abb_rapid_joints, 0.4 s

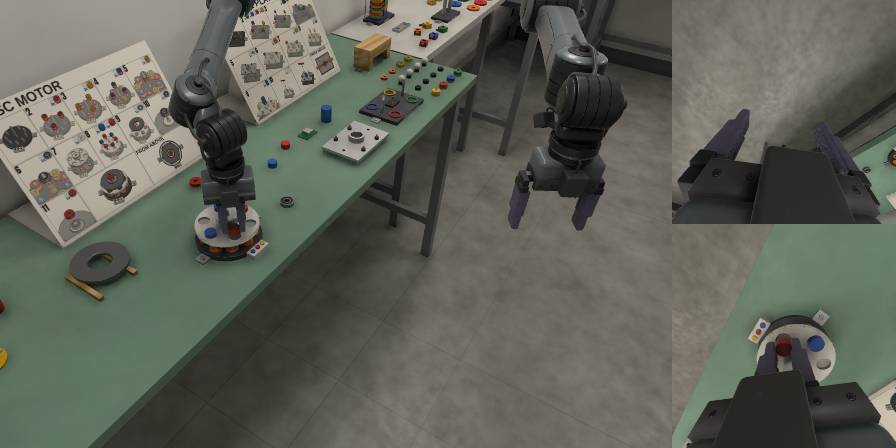R joints 9 23 -5 63 -54 -60 39, 421 -369 73, 0 0 -100, 21 -98 0, 23. L joints 25 -4 -8 69 3 -94 6, 570 169 228, 0 0 -100, 0 -100 0, 94. Torso joints 693. Base. Camera 1244 -185 788, -76 2 -65, 0 100 3
T_ROB_R: MoveAbsJ [9.0,23.3,-4.7,63.3,-53.5,-59.9,38.7], vmax, fine, tool0;
T_ROB_R: g_MoveTo 22.5;
T_ROB_L: MoveAbsJ [25.1,-3.6,-8.1,68.7,3.0,-94.0,5.9], vmax, fine, tool0;
T_ROB_L: g_MoveTo 94.0;
Set_torso [693.2];
Set_base [0.0,0.0,0.0];

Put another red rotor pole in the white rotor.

T_ROB_R: MoveAbsJ [9.7,23.2,-5.5,61.9,-52.3,-59.2,37.9], vmax, fine, tool0;
T_ROB_R: g_MoveTo 17.6;
Set_base [-0.2,-0.1,0.0];
